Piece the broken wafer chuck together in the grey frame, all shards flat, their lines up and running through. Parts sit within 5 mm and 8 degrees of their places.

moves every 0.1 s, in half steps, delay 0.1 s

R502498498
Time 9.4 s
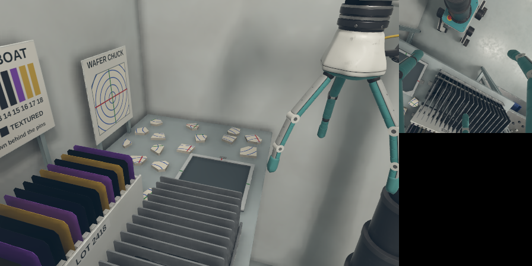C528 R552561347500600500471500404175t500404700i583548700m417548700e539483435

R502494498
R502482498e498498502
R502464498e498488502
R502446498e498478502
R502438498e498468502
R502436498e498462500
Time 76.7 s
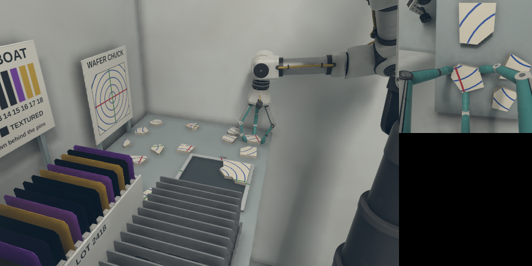C528 R553629489500600500424500565056t500467699i530518699m470518699e632539444

R497480496
R495464493
R473452470502508500500
R448448442500514500500
R421460415500522500500
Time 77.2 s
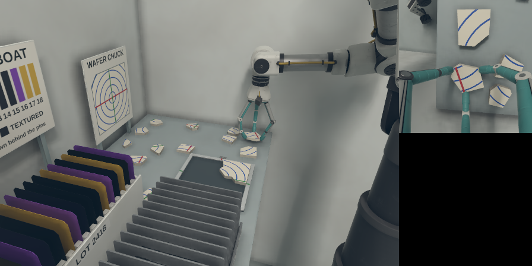C528 R552624487500600500425500567055t500467699i530518699m470518699e633538444

R407476400500524500500
R402490392500526498500
R399494391500526500500
R399496389500526500500
R397496389500526500500
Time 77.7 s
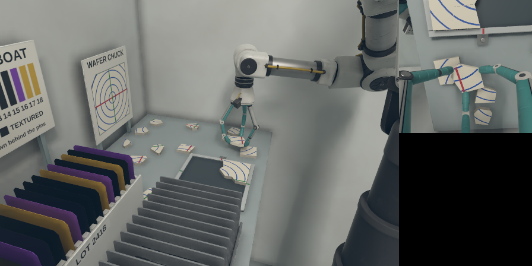C528 R533621468500600500438500578055t500467699i530518699m470518699e623548440

R399498389500526500500
R400498393500526500500
R409502401500524500500
R423506415500520500500
R448512442500514500500
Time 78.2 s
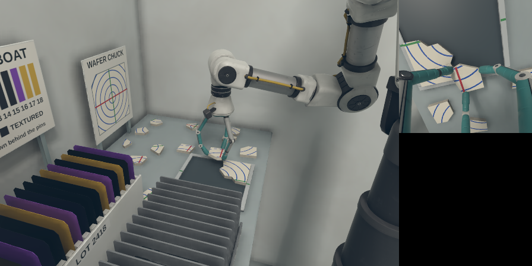C528 R514621447500600501452500588055t500467699i530518699m470518699e605561432

R470518464498510500500
hold
Rt500513498i483487496
R499502496500500502500
hold
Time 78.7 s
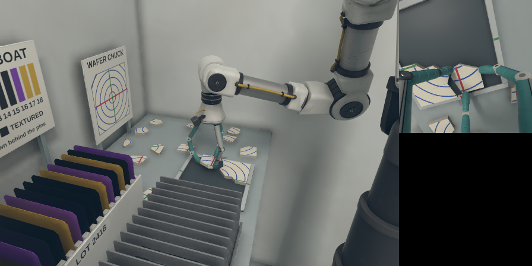C528 R509624441501600500457500590055t500467699i530518699m471518699e598564428

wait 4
R502496500
hold
hold
R504502499
R506506501
R506514501500502500500
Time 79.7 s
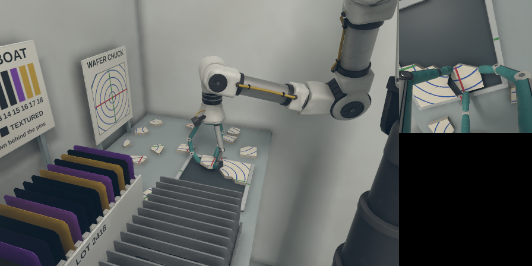C528 R509624441500600500457500590055t500466699i530517699m471518699e599564428

R506518499
R504518499e503498506
R502514498
hold
Ri483489495m515489496
